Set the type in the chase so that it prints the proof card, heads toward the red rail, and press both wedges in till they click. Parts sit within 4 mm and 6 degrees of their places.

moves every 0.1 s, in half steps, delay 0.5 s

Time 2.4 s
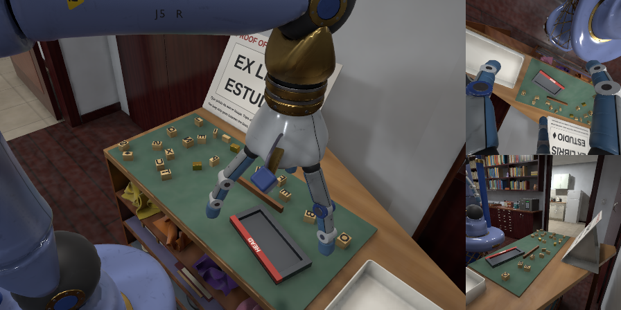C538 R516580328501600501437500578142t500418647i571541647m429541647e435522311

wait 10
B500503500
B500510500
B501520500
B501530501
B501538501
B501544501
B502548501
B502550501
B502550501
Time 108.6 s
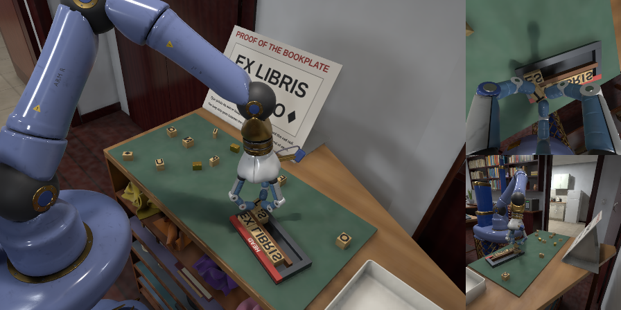C538 R520641382509599487463491408022t500477633i511506629m481511633e441541402

R498500501
hold
hold
R499506498497494499500
R499514498497488499500
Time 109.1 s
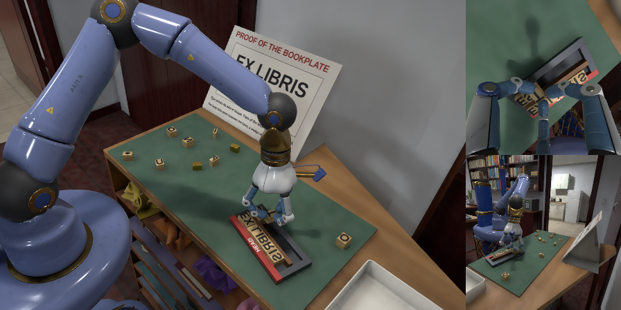C538 R526644378507599485441491420022t500477633i511507629m481511633e450549406

R500516500
R497512499
R493508499
R489504500
R492506501
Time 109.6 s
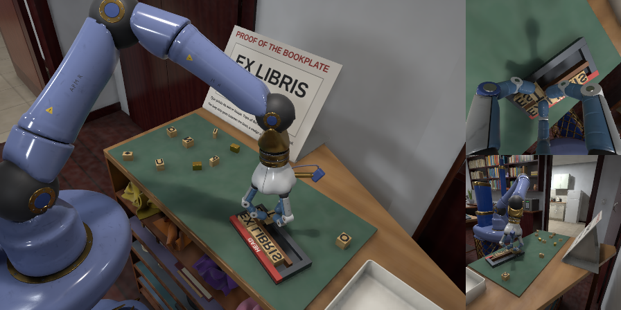C538 R526645378508598484443491418022t500477633i511507629m481511633e450548407

R496510502
R498512501
R499508503
R499506503
R499504503
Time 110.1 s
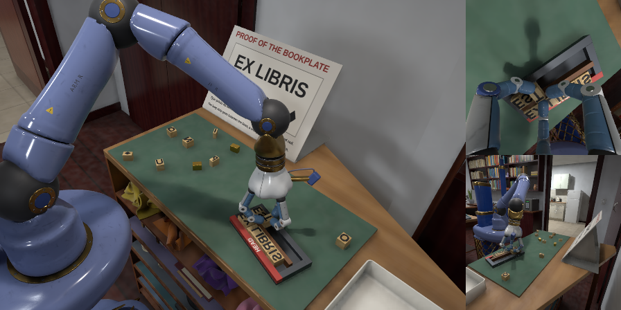C538 R524648378508598484445491417022t500477633i511507629m481511633e450548407

R501502502t500506497m505492496
hold
hold
hold
R500502500t500503498m502496498
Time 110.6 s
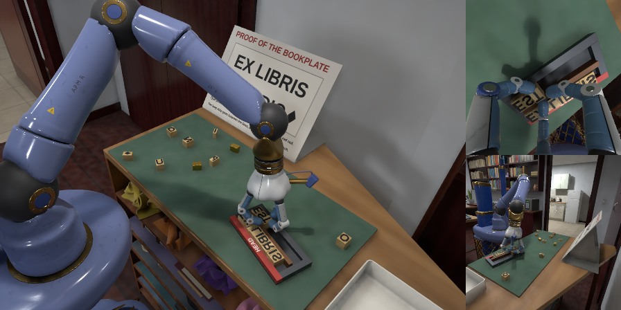C538 R524650378508598484445491417023t500477633i511507629m481511633e450549407

Rt500500499m501500500
Rt500499500i501501500m499500500
R500496500i501500500
R500486500t500499500i501501500m498500500
R500476500t500497500i506503501m496502500
R495470504t500495500i511506502m495503500
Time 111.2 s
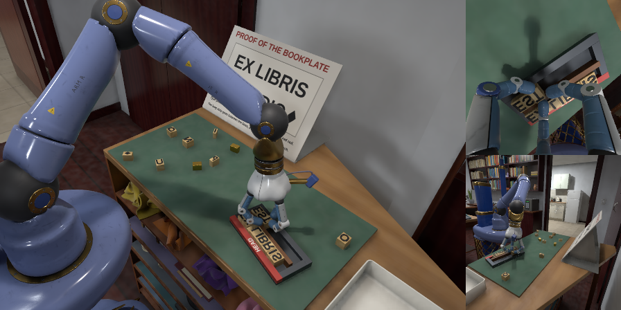C538 R524650378508598484446491417022t500477633i511507629m481511633e450549407

R485468511500498500500t500496500i510506502
R466478526501494502500t500498500i507504502
R444490542503492503500
R423498558506488504500i502501501
R408500569506486504500
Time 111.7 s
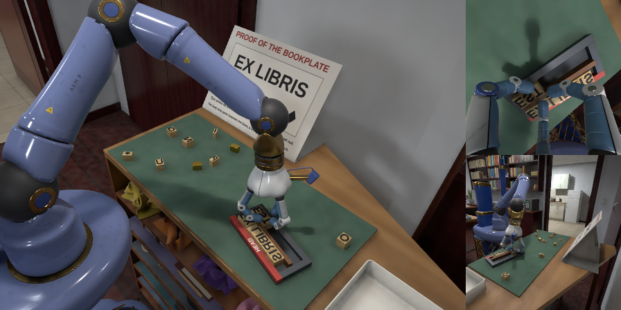C538 R524647379508598484445491417028t500475633i515509630m479512633e449548407

R399500573505486507500
R399498573505486507500
R399500575507486506500e424476485
R399500575507486506500e429480483
R399502575505486507500e438482477
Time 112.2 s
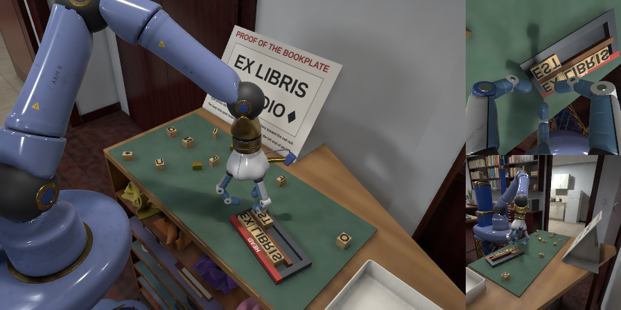C538 R510643389508599488452493412040t500471633i524514632m476514633e437542406

R401500572506486508500e445484474
R399498573506486508500e449486472
R399498575505486507500
R408506569505486507500
R421516559505488507500
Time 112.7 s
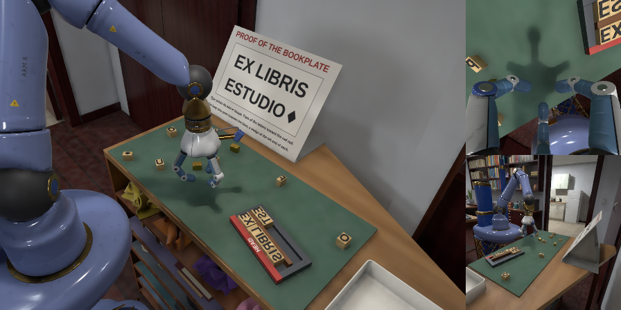C538 R483643409506600494464496407040t500472633i524514632m476514633e416534402

R443518540504492505500
R461516526504496505500
R481510512
hold
R500500500
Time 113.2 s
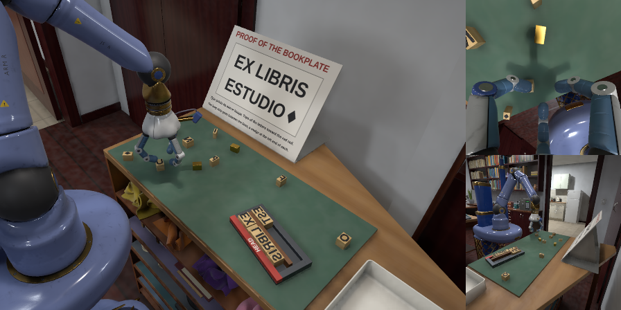C538 R457644427501600498477498403040t500472633i524514632m476514633e402531396

R500498500500498500500
hold
R500500500500500500500
R500502500
R502514499
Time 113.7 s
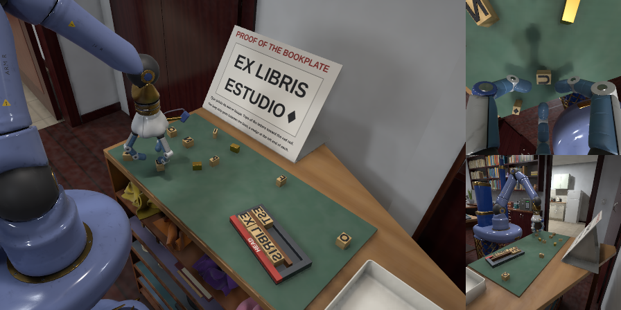C538 R450647432499600500479500402040t500472633i524514632m476514633e400532397

R502526499
R502526499
R501518497t500504500i498499500m503499500
R499510498t500506500i496498500m505497500
R500506500
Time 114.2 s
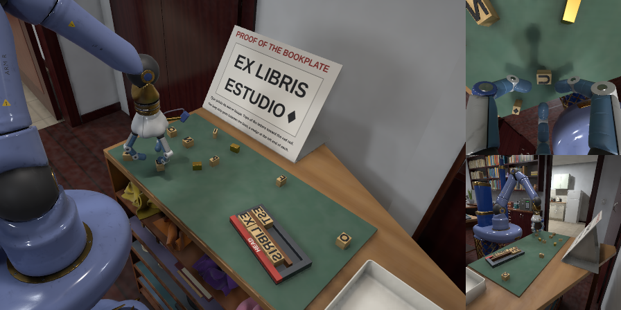C538 R450647432499600500480500402040t500472633i524514632m476514633e400532397

Rt500504500i496497500m505497500
Rt500503500i496497500m504498500
Rt500503500i496498500
Rt500500499i498499499m502499499
Rt500502497i495497496m504498497
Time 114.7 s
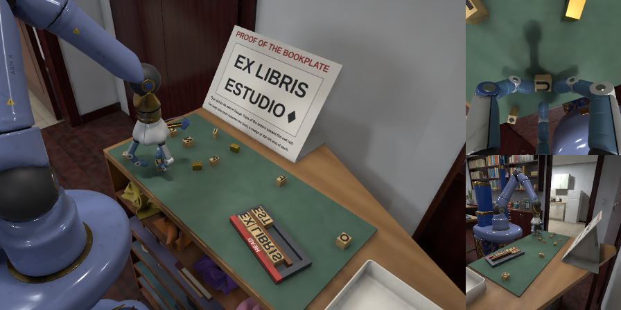C538 R451653432499600500480500402033t500476633i522513633m479512633e401534401

R500498500t500504496i493495494m506496495
R502496499i494495496
R502488499t500506498i494493497m504497498
R502478499500498500500i495492497
R507466495500494500500t500506497
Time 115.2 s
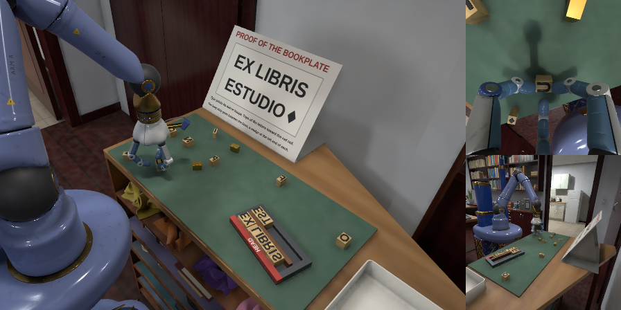C538 R451653432499600500480500402027t500478633i519512633m483510632e401534401

R517460488500490500500
R538456472500474500500
R561458456500458500500t500505497i497492497m499501501
R585472439498444501500t500504498i498492497
R598490429498434501500m498501502
